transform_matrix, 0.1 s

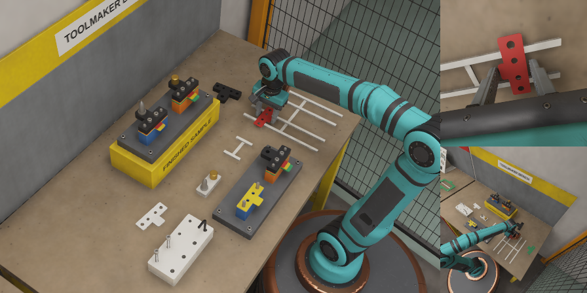R 441 -192 18, 0 0 -100, 99 -14 0, 49. Camera 147 1043 1292, 22 -62 -76, -91 -41 7
matrix: 0.143 0.990 0.003 0.441 0.990 -0.143 -0.002 -0.192 -0.002 0.003 -1.000 0.018; gripper: 0.049

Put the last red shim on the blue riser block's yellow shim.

matrix: 0.143 0.990 0.004 0.440 0.990 -0.143 -0.002 -0.192 -0.002 0.005 -1.000 0.016
